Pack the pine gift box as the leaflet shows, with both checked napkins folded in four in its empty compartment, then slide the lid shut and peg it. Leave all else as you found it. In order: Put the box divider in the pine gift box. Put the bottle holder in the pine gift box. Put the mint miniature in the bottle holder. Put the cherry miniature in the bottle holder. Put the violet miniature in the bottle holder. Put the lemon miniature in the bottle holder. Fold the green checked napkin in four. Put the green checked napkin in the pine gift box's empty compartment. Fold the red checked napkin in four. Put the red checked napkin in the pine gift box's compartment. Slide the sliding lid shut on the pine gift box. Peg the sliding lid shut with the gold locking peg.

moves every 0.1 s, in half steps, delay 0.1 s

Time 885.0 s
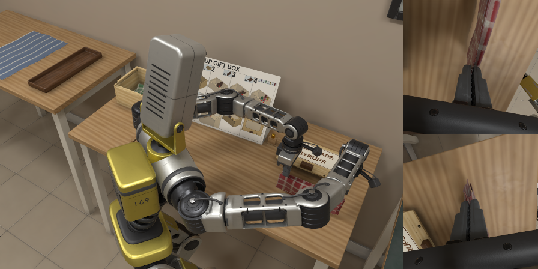C542 R613754455500600500446500416002e567694399 L572753480501600500446500416002e519709529

hold
hold
hold
hold
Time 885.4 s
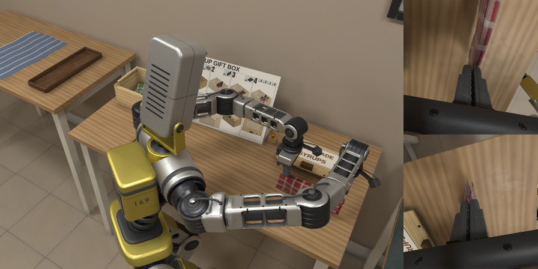C542 R613754455500600500446500416002e567694399 L572753480501600500446500416002e519709529

hold
hold
hold
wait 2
R491500511 L490502513
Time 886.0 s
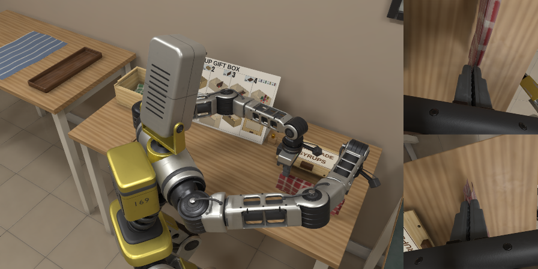C542 R613754455500600500446500416002e567694399 L572753480501600500446500416002e519709529

R482502525 L480504525
R477502531 L474502531
R474502531 L472502532
R471504536 L467504537500500503500
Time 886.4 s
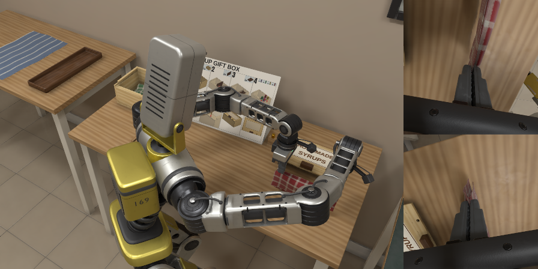C542 R609754460500600500446500416002e567694401 L568754485501600500446501416002e517710534

R465504545 L459506544
R459506547 L458506549
R459506547 L459504550
R461508549 L458506551
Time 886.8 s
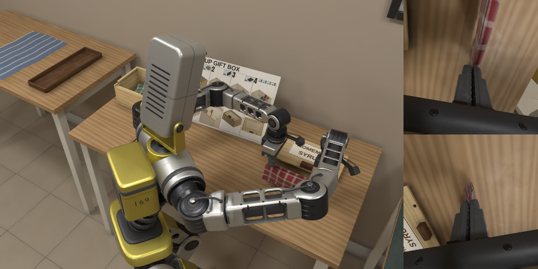C542 R600755469500600500447500415002e567694405 L560755495501600500446500416002e511712545

R461508549 L458508551
R467508540501500499500 L465508542503500500500
R474508531503500497500 L472508529504500499500
R477508525504500496500 L475510524506500500500
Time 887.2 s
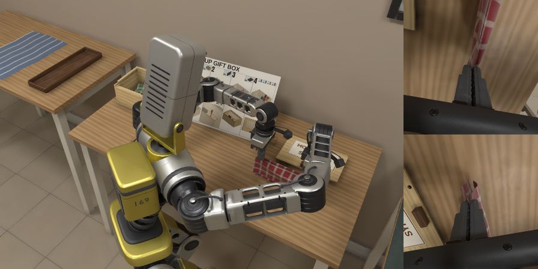C542 R593757479500600501447501415002e567694411 L552756504501600501446501416002e503714556

R478508521504500496500 L477512522504500499500
R486512508506500497500 L483514511506500497500
R490516496507500496500 L490516496507500496500
R496518487509502495500 L493516487507500496500
